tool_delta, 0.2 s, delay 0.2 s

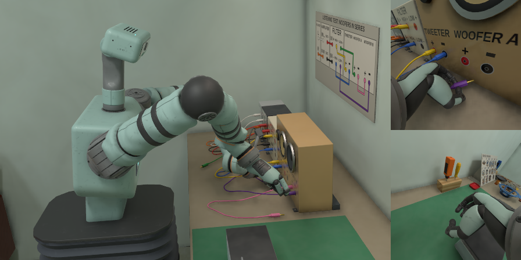R 181 568 1064, 38 89 26, 47 6 -88, 12, tips 14 23 90, 14 56 92, 5 37 62. L 240 765 1475, 58 75 -32, -49 0 -87, 2, tips 16 -27 90, 16 -47 90, 5 -37 59. Base. Camera 1562, -3 33 94, 100 9 0

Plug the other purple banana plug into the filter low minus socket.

R500500500500500500501t500500500i500500500m500500500 L501500499500500500498t501489495i502510495m500500497 B500500500
